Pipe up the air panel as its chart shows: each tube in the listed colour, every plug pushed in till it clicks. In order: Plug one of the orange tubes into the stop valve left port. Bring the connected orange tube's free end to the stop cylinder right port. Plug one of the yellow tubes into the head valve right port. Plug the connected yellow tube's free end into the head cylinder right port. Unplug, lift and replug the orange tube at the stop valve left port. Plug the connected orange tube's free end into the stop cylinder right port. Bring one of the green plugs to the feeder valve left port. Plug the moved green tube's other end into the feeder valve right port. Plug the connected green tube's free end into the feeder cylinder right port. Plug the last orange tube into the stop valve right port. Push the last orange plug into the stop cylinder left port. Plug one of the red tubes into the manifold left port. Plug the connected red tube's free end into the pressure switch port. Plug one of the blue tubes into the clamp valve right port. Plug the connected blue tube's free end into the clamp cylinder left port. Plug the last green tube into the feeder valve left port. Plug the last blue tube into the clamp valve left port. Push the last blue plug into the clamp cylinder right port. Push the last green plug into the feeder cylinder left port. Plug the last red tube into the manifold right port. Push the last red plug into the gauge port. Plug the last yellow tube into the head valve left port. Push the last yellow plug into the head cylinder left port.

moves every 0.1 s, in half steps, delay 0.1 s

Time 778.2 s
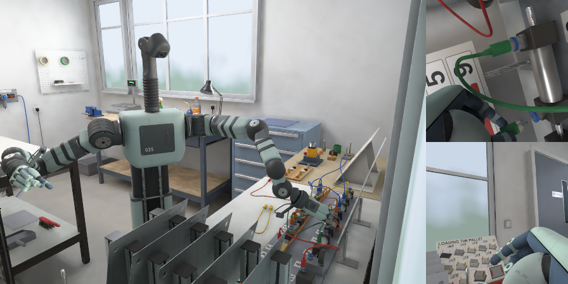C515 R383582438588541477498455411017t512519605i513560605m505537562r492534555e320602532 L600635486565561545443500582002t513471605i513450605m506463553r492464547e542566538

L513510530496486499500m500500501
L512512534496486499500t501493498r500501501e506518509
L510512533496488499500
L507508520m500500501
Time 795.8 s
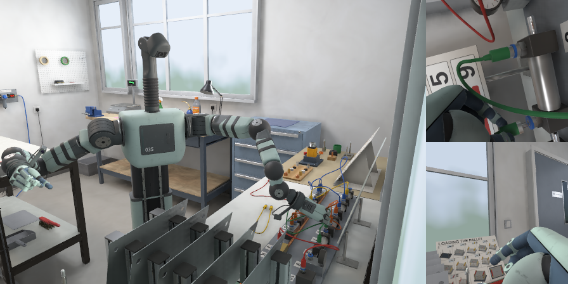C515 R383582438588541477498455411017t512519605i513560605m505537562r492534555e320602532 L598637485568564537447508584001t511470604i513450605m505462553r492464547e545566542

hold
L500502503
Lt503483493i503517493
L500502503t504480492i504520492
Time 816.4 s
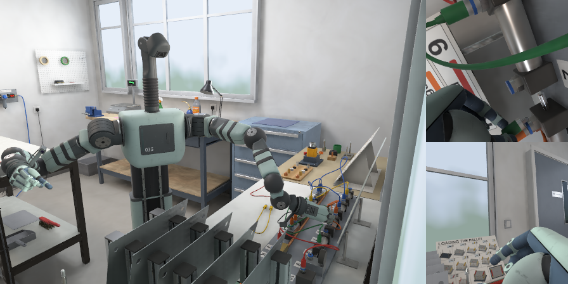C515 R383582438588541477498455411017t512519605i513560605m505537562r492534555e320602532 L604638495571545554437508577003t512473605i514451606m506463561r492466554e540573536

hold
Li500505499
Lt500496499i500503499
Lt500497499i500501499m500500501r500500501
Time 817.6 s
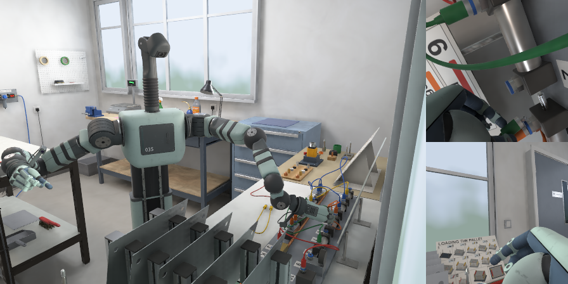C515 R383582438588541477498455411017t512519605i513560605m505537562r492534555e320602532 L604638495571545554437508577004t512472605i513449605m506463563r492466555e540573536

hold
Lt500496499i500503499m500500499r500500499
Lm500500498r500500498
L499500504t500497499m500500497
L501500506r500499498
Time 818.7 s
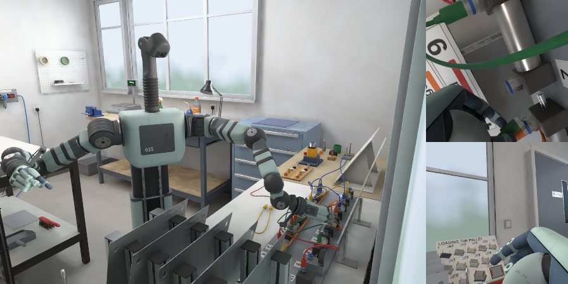C515 R383582438588541477498455411017t512519605i513560605m505537562r492534555e320602532 L604638495571545554437508577003t512472604i513449605m506463560r492465553e540573536

hold
hold
hold
L504500505
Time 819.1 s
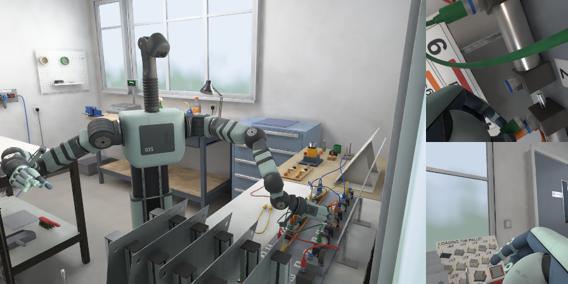C515 R383582438588541477498455411017t512519605i513560605m505537562r492534555e320602532 L604638495571545554437508577003t512472604i513449605m506463560r492465553e540573536

hold
hold
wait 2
L504498505
hold
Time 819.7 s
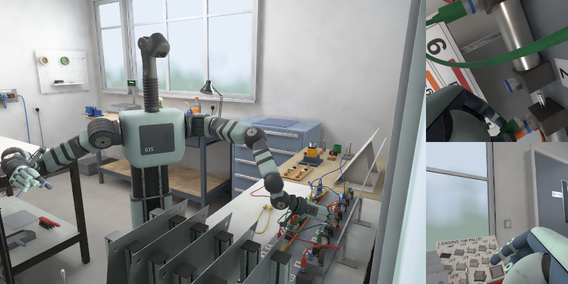C515 R383582438588541477498455411017t512519605i513560605m505537562r492534555e320602532 L604638495571545554437508577003t512472604i513449605m506463560r492465553e540573536

hold
L502500507
hold
hold
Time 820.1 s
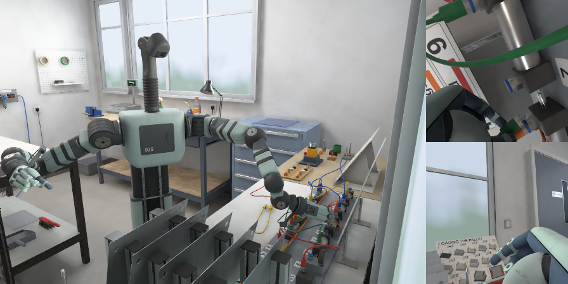C515 R383582438588541477498455411017t512519605i513560605m505537562r492534555e320602532 L604638495571545554437508577003t513472604i513449605m506463560r492465553e540573536

hold
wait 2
L505500506
hold
hold
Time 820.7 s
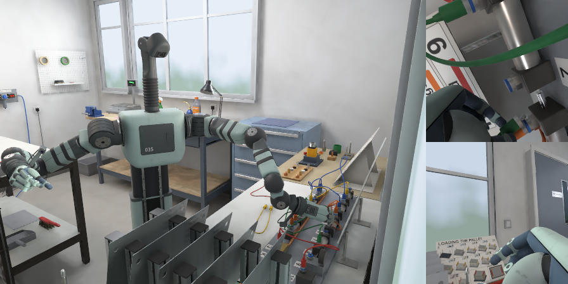C515 R383582438588541477498455411017t512519605i513560605m505537562r492534555e320602532 L605638495571545554437508577003t513472604i513449605m506463560r492465553e540573536

hold
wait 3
L504500508
hold
hold
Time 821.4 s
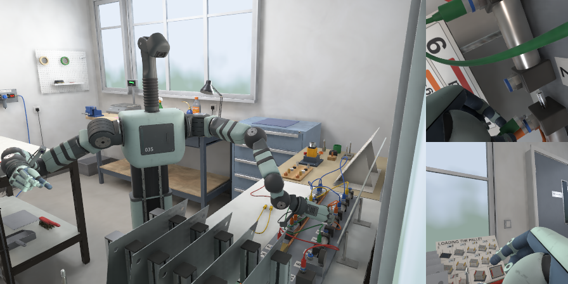C515 R383582438588541477498455411017t512519605i513560605m505537562r492534555e320602532 L605638495571545554437508577003t513472604i513449605m506463560r492465553e541573536

hold
L505500506
hold
hold
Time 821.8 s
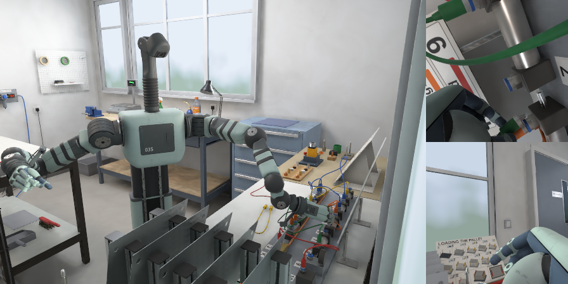C515 R383582438588541477498455411017t512519605i513560605m505537562r492534555e320602532 L605638495571545554437508577003t513472604i513449605m506463560r492465553e541573536

hold
hold
hold
L499500502
L497500500
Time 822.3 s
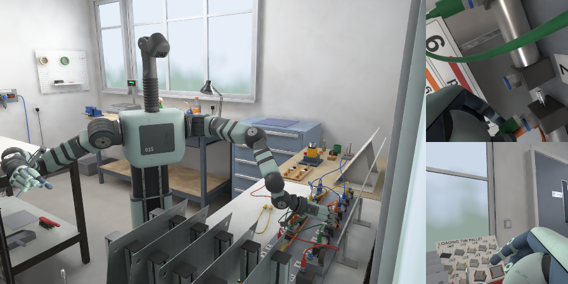C515 R383582438588541477498455411017t512519605i513560605m505537562r492534555e320602532 L605638496571545554437508577003t513472604i513449605m506463560r492465553e541573537

L496498499
L496498499
L496498499
hold
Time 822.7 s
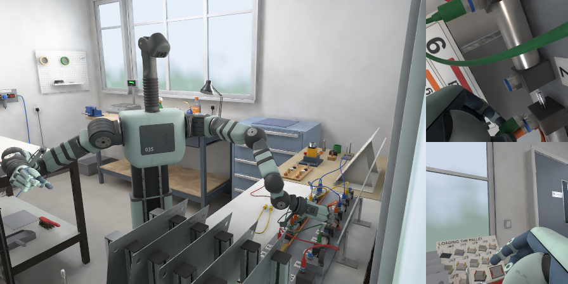C515 R383582438588541477498455411017t512519605i513560605m505537562r492534555e320602532 L604638495571545554437508577003t513472604i513449605m506463560r492465553e540573536

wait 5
L499498502
hold
hold
hold
L494494498500502500500t501493499i501506499m500500498r500500499
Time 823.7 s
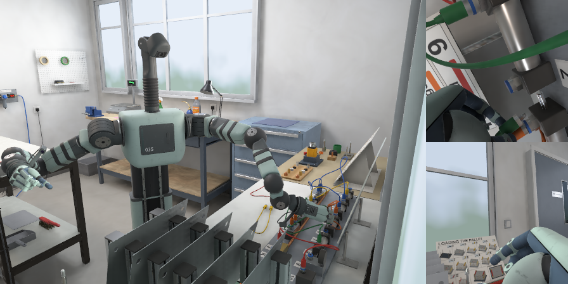C515 R383582438588541477498455411017t512519605i513560605m505537562r492534555e320602532 L604638495571545554437508577003t512472604i513449605m506463560r492465553e540573536

L487488490499506502500t501492498i501507498m500500497r500500498
L485484481499510502500
L487484475499512502500i501508498m500500497r500500498
L485488471498512503500r500500498
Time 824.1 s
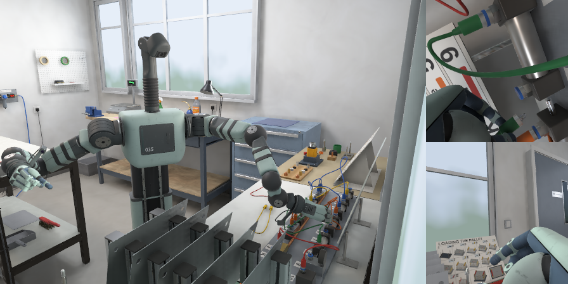C515 R383582438588541477498455411017t512519605i513560605m505537562r492534555e320602532 L602636491574545550441508580002t513471604i513449605m506463557r492465551e540571536

L482494474498510503500m500500498r500500498
L489498484497506500500
L495500496
Lt500492498m500500499r500499499
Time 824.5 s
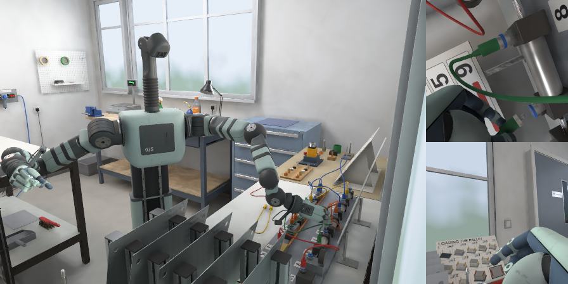C515 R383582438588541477498455411017t512519605i513560605m505537562r492534555e320602532 L599635486576547545446508584002t513471604i513449605m506463555r492465549e540569535

hold
L500500503502500501500
L502502501512502501500
L503506500517502501500
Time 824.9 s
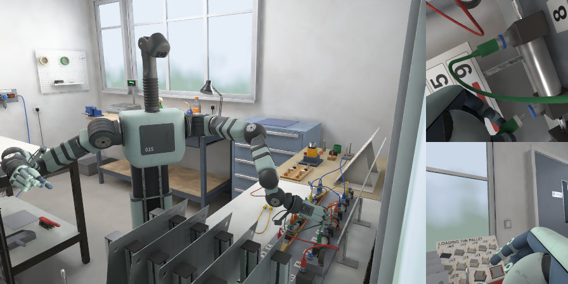C515 R383582438588541477498455411017t512519605i513560605m505537562r492534555e320602532 L599635486576547545446507584002t512471605i513449606m506463554r492464548e540569535

L503508500513502500500
L500508500
L500506503
L500504503
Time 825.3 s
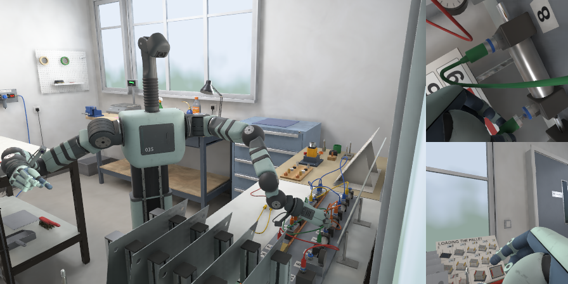C515 R383582438588541477498455411017t512519605i513560605m505537562r492534555e320602532 L599637486577543548447500585002t512471605i513449606m506463554r492464548e538570533

L500504503
Le503508502
Lt502491497i502509497m500500499
Lt502489496i502511496r500499499
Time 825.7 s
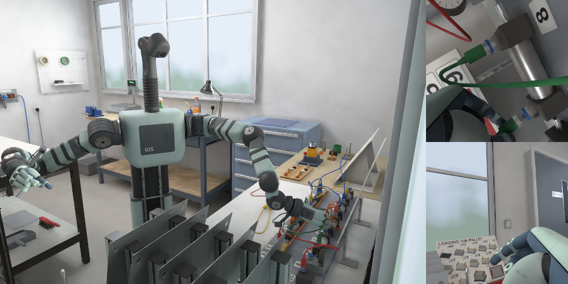C515 R383582438588541477498455411017t512519605i513560605m505537562r492534555e320602532 L599637486577543548447501585002t512471604i513449606m506463554r492464548e538571533

Lt502487496i502513496
Lt502485495i502515494
L496500502t502483494i503517493
L494500501
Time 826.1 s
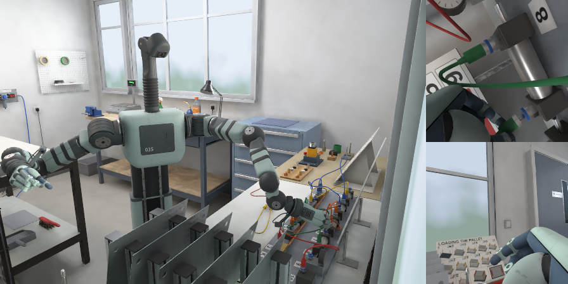C515 R383582438588541477498455411017t512519605i513560605m505537562r492534555e320602532 L599637486577543548447500585001t512470604i513450605m506463553r492463547e538571533

L494500498
L496502499
hold
hold
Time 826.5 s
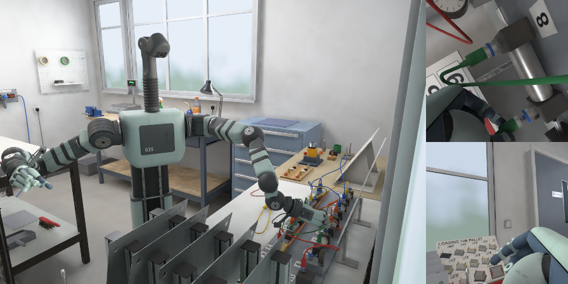C515 R383582438588541477498455411017t512519605i513560605m505537562r492534555e320602532 L599637485577543548447501585001t512470604i513450605m506463553r492463547e538571533

hold
L498502503t504476489i505524488
Lt505472487i506527486
Lt505472486i506528485
hold
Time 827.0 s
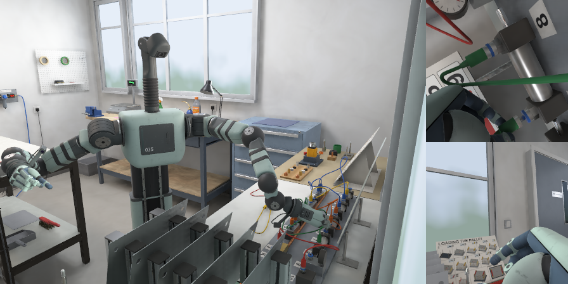C515 R383582438588541477498455411017t512519605i513560605m505537562r492534555e320602532 L598637485577543548447501585001t512469604i513450605m506463553r492463547e538571533

hold
hold
hold
L499506504
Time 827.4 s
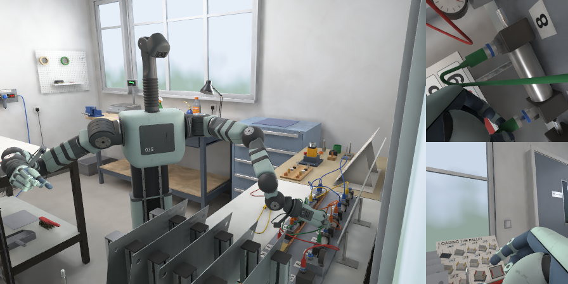C515 R383582438588541477498455411017t512519605i513560605m505537562r492534555e320602532 L598637485577543548447501585000t512469604i513450605m506463553r492463547e538571533

L499510504497500500500
L498512506496500499500
L498514506496500499500
hold
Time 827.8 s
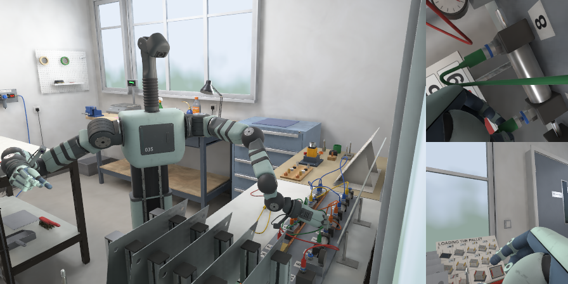C515 R383582438588541477498455411017t512519605i513560605m505537562r492534555e320602532 L598638485577543547447503585000t511469604i513449605m506463553r492463547e538572533

hold
hold
L498514506498500499500
L498518506496500499500
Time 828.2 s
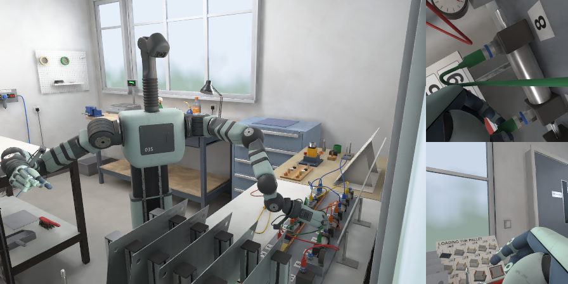C515 R383582438588541477498455411017t512519605i513560605m505537562r492534555e320602532 L598638485578543546447505585000t511468604i513449605m506463553r492463547e538573533

L498522506496500499500
L500524507497500500500
L500522507
hold
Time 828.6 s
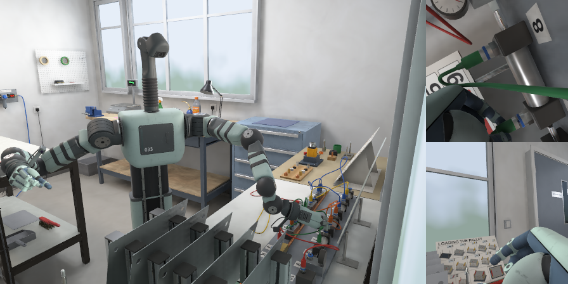C515 R382582438588541477498455411017t512519605i513560605m505537562r492534555e320602532 L598640485579542545447509584000t509467603i513448605m506463553r492463547e537574533

L498514506
hold
hold
L498504503t507475488
L498498503t506483493i504522491m500500502r500501501
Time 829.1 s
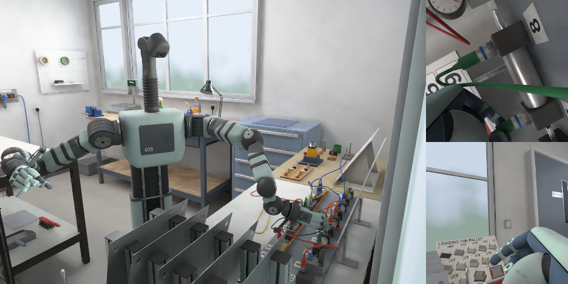C515 R383582438588541477498455411017t512519605i513560605m505537562r492534555e320602532 L598640485579542545447510584000t508467603i513448605m506463553r492463547e537575533

L499498504t504500499i501505497m499501506r500502505
L498498503t504512501i500494500m499501505r500501506
L491492498t503514501i499492500m500500507r500501505
L480480493t502513501i499492500m500500504r500501504
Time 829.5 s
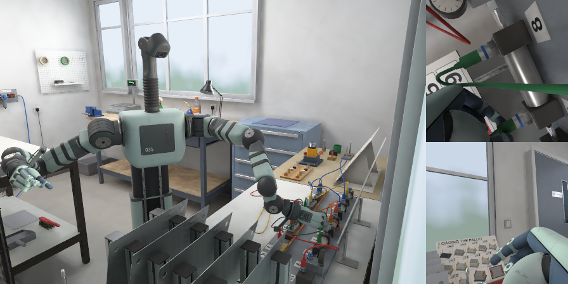C515 R383582438588541477498455411017t512519605i513560605m505537562r492534555e320602532 L598640485578543545447508584003t511471603i513447605m505464558r492465551e538574533

L471462485t500506501m500500502r500501503
L463448482t500501500m500500501
L468424483i501500500
L474406488i500501500
